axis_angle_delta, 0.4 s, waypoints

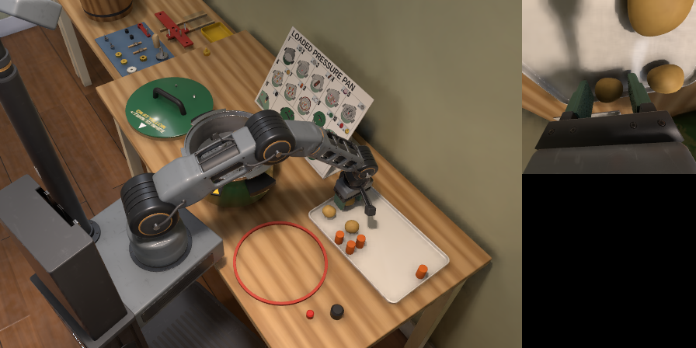R 579 -216 28, 3 11 -99, -96 27 0, 56. Base. Camera -262 -660 1254, 46 44 -77, 69 -73 0

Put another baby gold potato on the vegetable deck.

position: 0.0 0.0 0.0; gripper: 3.5
base: 0.0 0.0 0.0
